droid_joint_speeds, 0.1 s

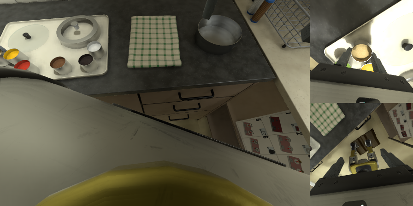R joints 120 25 -76 114 126 -101 96, 275 -50 1180, 0 0 -100, 0 -100 0, 110. L joints 36 98 -67 49 116 -71 23, 202 746 909, 0 0 -100, 96 -26 0, 58. Torso joints 426. Base. Head 20 69. Camera 93 19 1273, 34 12 -93, 34 -94 0

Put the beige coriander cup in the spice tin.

[0.00, 0.00, 0.00, 0.00, 0.00, 0.00, 0.00, 0.00, 0.05, 0.14, 0.22, 0.09, -0.16, -0.24, 0.06, 0.50, 0.000, 0.000, 0.000, 0.00, 0.00, 0.00]
